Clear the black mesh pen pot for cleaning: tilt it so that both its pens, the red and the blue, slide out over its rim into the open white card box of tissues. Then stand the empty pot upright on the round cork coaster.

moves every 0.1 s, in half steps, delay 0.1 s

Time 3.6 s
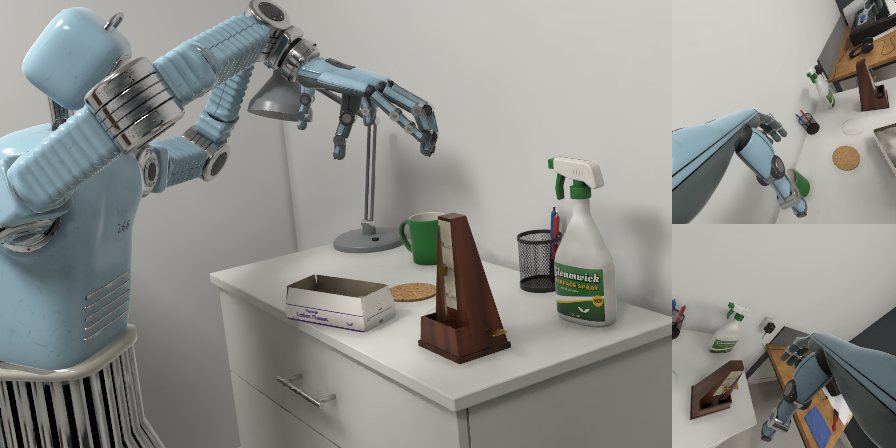C513 R509554608500600500596500473108t516523626i525655627m507655627r489656622l472656603e433525554 L491558727500600500404500527108t516477626i525345627m507345627r489344622l472344603e420573762

hold
E510499
E536497
E567495
E589493
E591492
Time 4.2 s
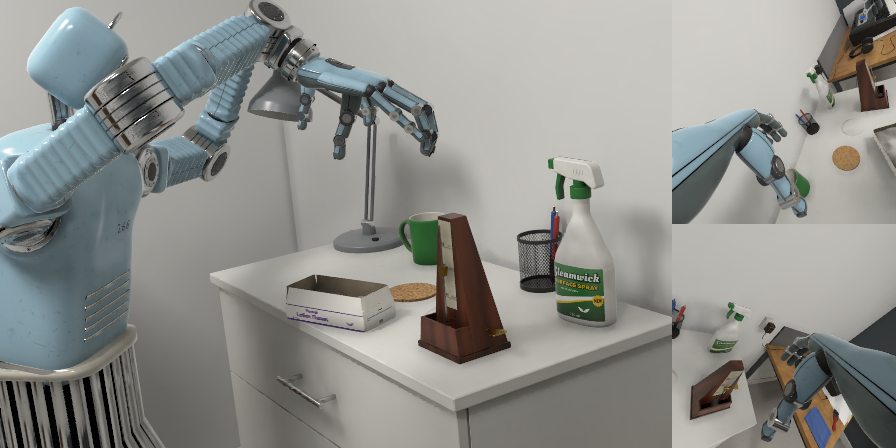C513 R509554607500600500596500473108t516523626i525655627m507655627r489656622l472656603e433525554 L492558727500600500404500527108t516477626i525345627m507345627r489344622l472344603e420573762

R498500499 E572494
hold
hold
L498498499
hold
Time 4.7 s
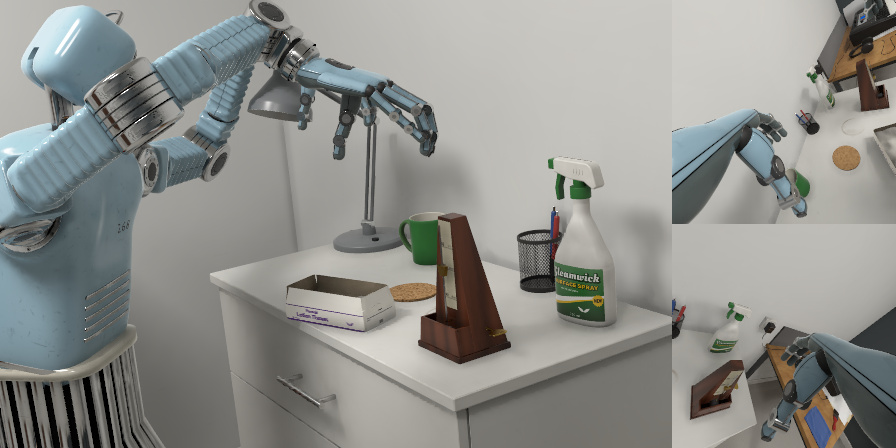C513 R509554607500600500596500473108t516523626i525655627m507655627r489656622l472656603e433525554 L492558727500600500404500527108t516477626i525345627m507345627r489344622l472344603e420573762

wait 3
L500500500
L503504499507502497500
L510514499516502493500e485496505
L518524497526506488500e470490510
L521530497537510485500e468486510
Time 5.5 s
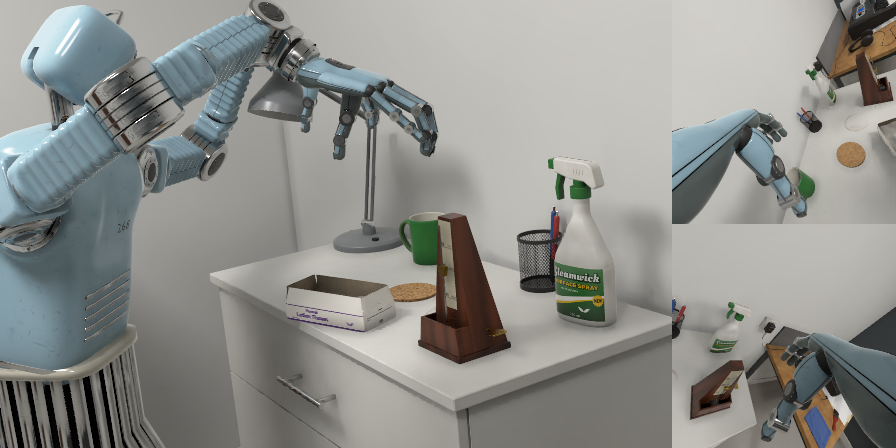C513 R509554607500600500596500473108t516523626i525655627m507655627r489656622l472656603e433525554 L494560727503600508404501528108t516477626i525345627m507345627r489344622l472344603e418572763

L521538492547516482500e466486509
L521544485552524481500e458482511
R500498500 L515548476556530483500e460478511
L506550468554536484500e462476507
L501550461551538487500e464476508
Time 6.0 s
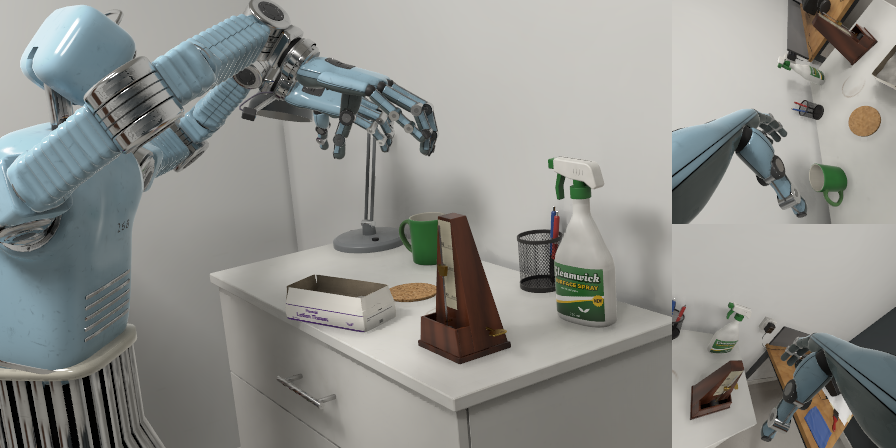C513 R509554608500600500596500473108t516523626i525655627m507655627r489656622l472656603e433525554 L500571725525583550412497548108t516477626i525345627m507345627r489344622l472344603e409567765

L495546459542538489500e469472504
L488538462533534492500e474480505
L487528471522524495500e482486503
L492518483511514497500
L497506493
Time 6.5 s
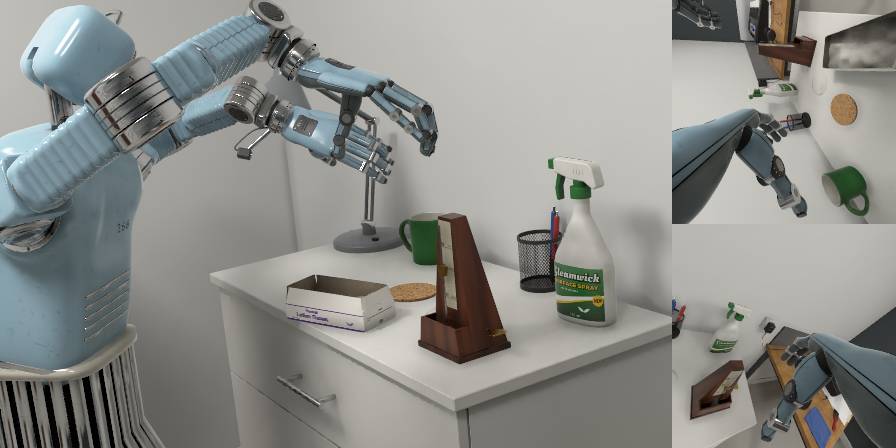C513 R509555608500600500596500473108t516523626i525655627m507655627r489656622l472656603e433525554 L499581717547561564429484568108t516477626i525345627m507345627r489344622l472344603e402560766

hold
hold
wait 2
L502502501
L506508501499502497500e500514500
L513516501499504494500e504526498
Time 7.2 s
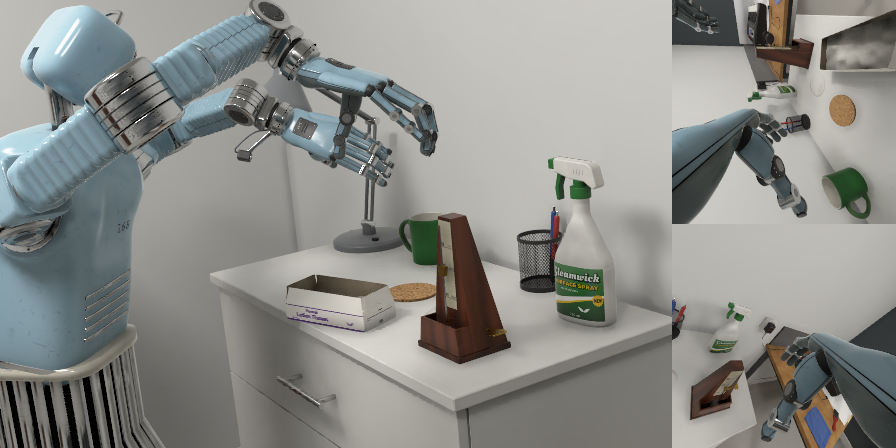C513 R509554608500600500596500473108t516523626i525655627m507655627r489656622l472656603e433525554 L500582716548561563430484569108t516477626i525345627m507345627r489344622l472344603e401560766

L521524501500504493500e507542500
Re498500499 L526532493498508492500e509556496
L530540481496512491500e513564494
L531544470497514489500e518570490
L531544453498516487500e526572485
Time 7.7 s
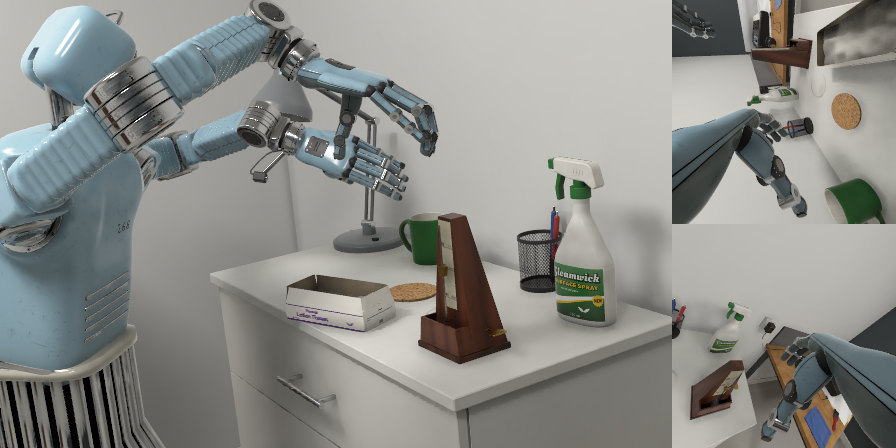C513 R510554608500600500596500473108t516523626i525655627m507655627r489656622l472656603e433525554 L507590714557558558434491574108t516477626i525345627m507345627r489344622l472344603e404573766

L530542441498520487500e529574480
L525538433497522489500e531564477
L519530432497520489500e527552479
L512522439499516490500e523540481
L507514455499512494500e518526486
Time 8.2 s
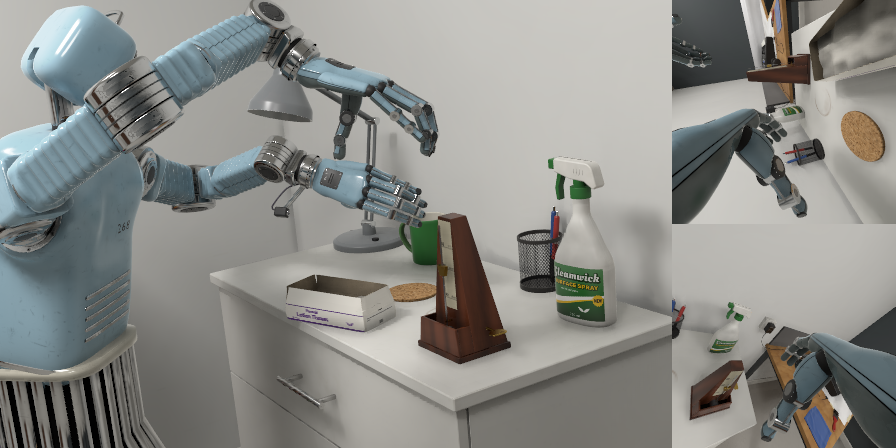C513 R510554607500600500596500473108t516523626i525655627m507655627r489656622l472656603e433525554 L515600697572551547447498585108t516477626i525345627m507345627r489344622l472344603e412590760

L504506474499508497500e510514492
L501502491e501504498
R498500499
hold
hold
L510504492
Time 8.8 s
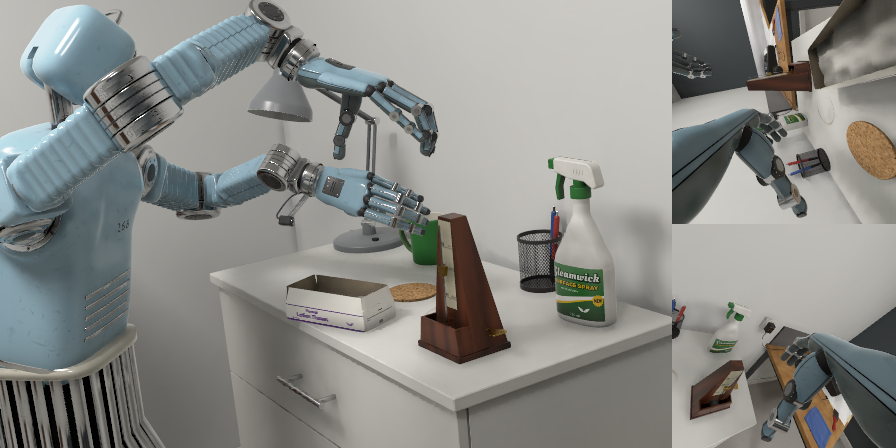C513 R509554607500600500596500473108t516523626i525655627m507655627r489656622l472656603e433525554 L516602692575550543451499587108t516477626i525345627m507345627r489344622l472344603e415594758

L521510482
L540520473
R500500500 L557528462
L568532455
L573534454498502499500
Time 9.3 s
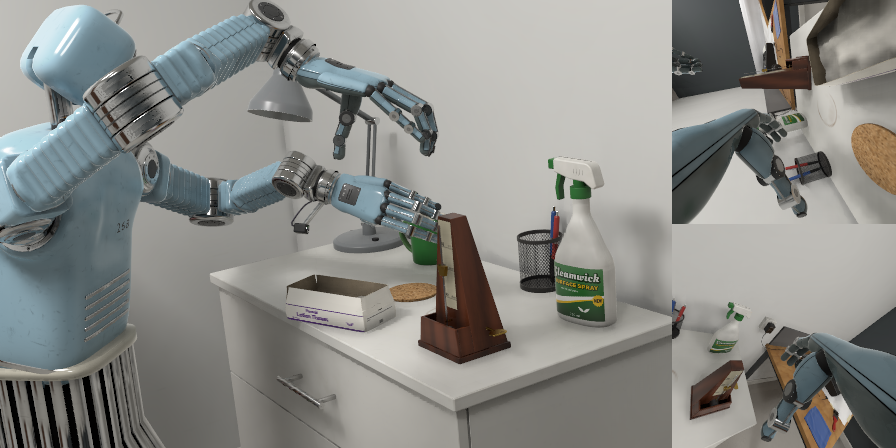C513 R509554607500600500596500473108t516523626i525655627m507655627r489656622l472656603e433524554 L525606686575550544450499587108t516477626i525345627m507345627r489344622l472344603e425598753

L571534457
L567532464
L562532475
L559530485
L556528493
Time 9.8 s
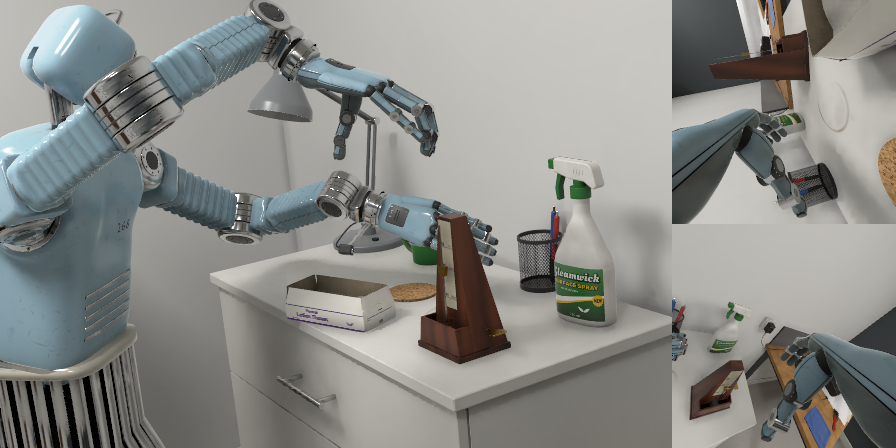C513 R510554607500600500596500473108t516523626i525655627m507655627r489656622l472656603e433524554 L545616676575550543451499587108t516477626i525345627m507345627r489344622l472344603e440605740

L552526499
L543520506
L536514511498500499500
L524508510
L512506507
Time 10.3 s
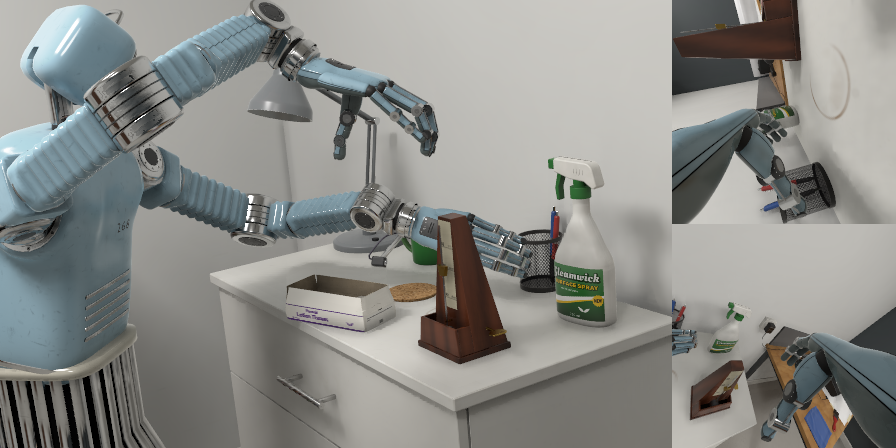C513 R510554608500600500596500473108t516523626i525655627m507655627r489656622l472656603e433524554 L558622676575550543451500587108t516477626i525345627m507345627r489344622l472344603e447605734

L505502503
hold
hold
L507500504
L514500508
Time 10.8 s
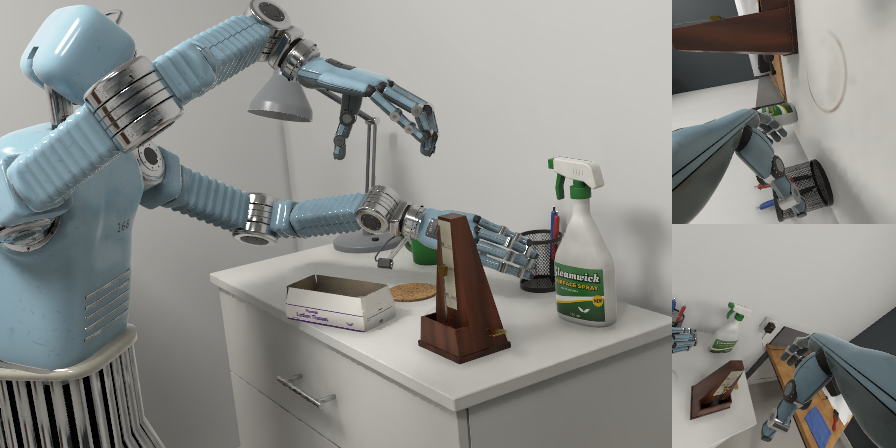C513 R510554608500600500596500473108t516523626i525655627m507655627r489656622l472656603e433525554 L560623677576550543451500587108t516477626i525345627m507345627r489344622l472344603e447604733

L525502516
L536506522e518486494
L544506525
L545508526
R498498499 L544506525500500500500
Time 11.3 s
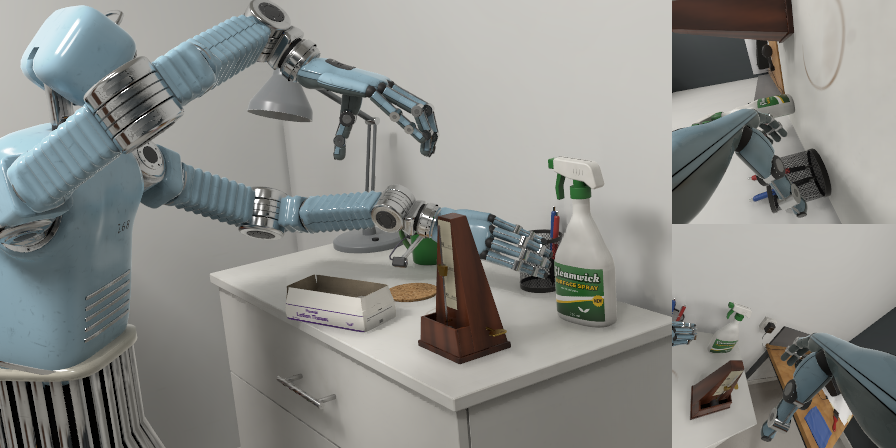C513 R510555608500600500596500473108t516523626i525655627m507655627r489656622l472656603e433525554 L568624682575550543451500587108t516477626i525345627m507345627r489344622l472344603e452601732

L539506524
L529504518
L517502511
L508500505
L502498501
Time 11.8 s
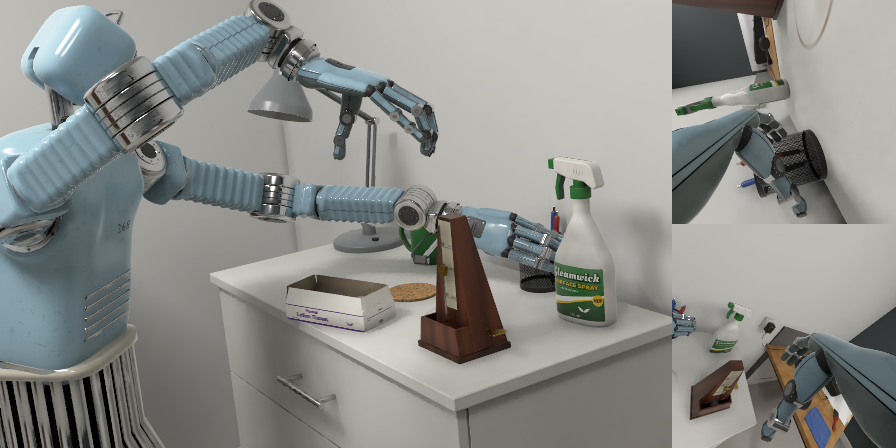C513 R509554607500600500596500473108t516523626i525655627m507655627r489656622l472656603e433525554 L578626687575550542451500587108t516477626i525345627m507345627r489344622l472344603e458593730

hold
hold
Lt500497501i500503500m500506501r500504500
Lt501494502i501508503m500509502r500509503
Li502509503m501509502r500509503
Li501509503m500509502r500509503
